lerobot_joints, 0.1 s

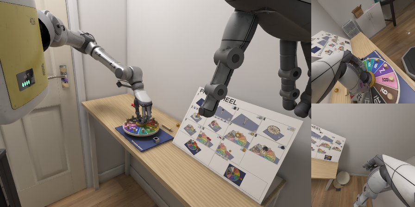R joints 46 83 -12 118 -101 91 -138, 514 -333 438, 0 0 -100, 100 0 0, 104, tips 9 -10 133, 25 112 135, 7 113 135, -11 113 131. L joints 13 81 -43 127 74 -37 -18, 445 339 82, -2 1 -100, -49 87 2, 39, tips 14 -23 134, 26 -77 135, 7 -79 135, -11 -43 69. Torso joints 823. Base. Camera 359 -524 519, 17 91 -38, 99 -16 5
{"right_j1.pos": 45.5, "right_j2.pos": 83.0, "right_j3.pos": -12.0, "right_j4.pos": 118.0, "right_j5.pos": -101.3, "right_j6.pos": 90.6, "right_j7.pos": -138.0, "right_grip.pos": 100, "right_thumb_x.pos": 8.8, "right_thumb_y.pos": -9.9, "right_thumb_z.pos": 133.1, "right_index_x.pos": 24.9, "right_index_y.pos": 112.2, "right_index_z.pos": 134.9, "right_middle_x.pos": 6.5, "right_middle_y.pos": 112.7, "right_middle_z.pos": 135.3, "right_ring_x.pos": -11.4, "right_ring_y.pos": 113.1, "right_ring_z.pos": 131.3, "left_j1.pos": 12.7, "left_j2.pos": 80.9, "left_j3.pos": -43.3, "left_j4.pos": 127.2, "left_j5.pos": 74.4, "left_j6.pos": -36.6, "left_j7.pos": -17.5, "left_grip.pos": 38, "left_thumb_x.pos": 14.0, "left_thumb_y.pos": -22.6, "left_thumb_z.pos": 134.0, "left_index_x.pos": 25.6, "left_index_y.pos": -76.8, "left_index_z.pos": 135.2, "left_middle_x.pos": 6.9, "left_middle_y.pos": -79.0, "left_middle_z.pos": 135.4, "left_ring_x.pos": -10.8, "left_ring_y.pos": -43.3, "left_ring_z.pos": 69.1, "t1.pos": 823.1, "forward.pos": 0.0, "left.pos": 0.0, "turn_left.pos": 0.0}

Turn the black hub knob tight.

{"right_j1.pos": 45.5, "right_j2.pos": 83.0, "right_j3.pos": -12.0, "right_j4.pos": 118.1, "right_j5.pos": -101.4, "right_j6.pos": 90.6, "right_j7.pos": -138.0, "right_grip.pos": 100, "right_thumb_x.pos": 8.8, "right_thumb_y.pos": -9.9, "right_thumb_z.pos": 133.1, "right_index_x.pos": 24.9, "right_index_y.pos": 112.2, "right_index_z.pos": 134.9, "right_middle_x.pos": 6.5, "right_middle_y.pos": 112.7, "right_middle_z.pos": 135.4, "right_ring_x.pos": -11.4, "right_ring_y.pos": 113.0, "right_ring_z.pos": 131.4, "left_j1.pos": -4.2, "left_j2.pos": 69.1, "left_j3.pos": -28.3, "left_j4.pos": 131.9, "left_j5.pos": 41.0, "left_j6.pos": -46.6, "left_j7.pos": 19.4, "left_grip.pos": 37, "left_thumb_x.pos": 14.2, "left_thumb_y.pos": -23.2, "left_thumb_z.pos": 134.0, "left_index_x.pos": 25.6, "left_index_y.pos": -77.9, "left_index_z.pos": 135.2, "left_middle_x.pos": 6.9, "left_middle_y.pos": -78.0, "left_middle_z.pos": 135.4, "left_ring_x.pos": -10.8, "left_ring_y.pos": -43.6, "left_ring_z.pos": 70.4, "t1.pos": 823.0, "forward.pos": 0.0, "left.pos": 0.0, "turn_left.pos": 0.0}
